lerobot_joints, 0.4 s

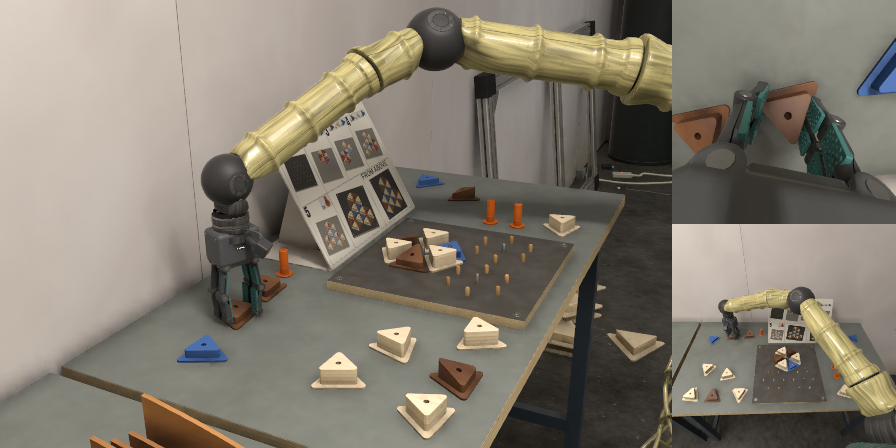R joints 105 28 40 57 -52 -64 -89, 966 -364 25, 0 1 -100, 97 24 0, 46. Torso joints 663. Base. Camera 1254 821 625, -35 -87 -35, -92 38 -3
{"j1.pos": 105.0, "j2.pos": 28.2, "j3.pos": 40.0, "j4.pos": 57.5, "j5.pos": -52.2, "j6.pos": -64.3, "j7.pos": -89.3, "grip.pos": 41, "t1.pos": 662.6, "forward.pos": 0.0, "left.pos": 0.0, "turn_left.pos": 0.0}

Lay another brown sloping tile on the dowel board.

{"j1.pos": 107.3, "j2.pos": 28.3, "j3.pos": 39.1, "j4.pos": 58.9, "j5.pos": -51.4, "j6.pos": -65.0, "j7.pos": -85.5, "grip.pos": 30, "t1.pos": 662.6, "forward.pos": 0.1, "left.pos": 0.0, "turn_left.pos": 0.0}
